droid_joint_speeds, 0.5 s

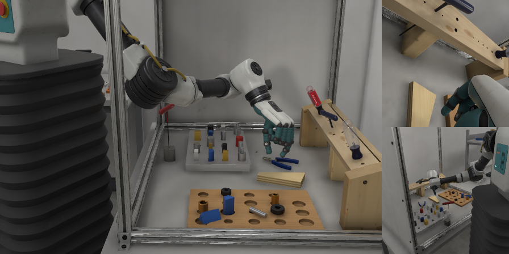R joints -4 43 86 5 -89 84, 306 -600 869, -18 -1 -98, 5 -100 0, 12, tips 15 28 125, 15 66 125, 6 44 74, -10 40 66, -21 39 60. Torso joints 439. Base. Camera -727 -1092 1315, 76 57 -32, 60 -80 -1

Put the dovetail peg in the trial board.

[0.00, 0.00, 0.02, -0.01, -0.01, 0.01, 0.87, 0.000, 0.000, 0.000, 0.000, 0.000, 0.000, 0.000, 0.000, 0.000, 0.000, 0.000, 0.000, 0.000, 0.000, 0.000, 0.000, 0.001, 0.044, -0.260]
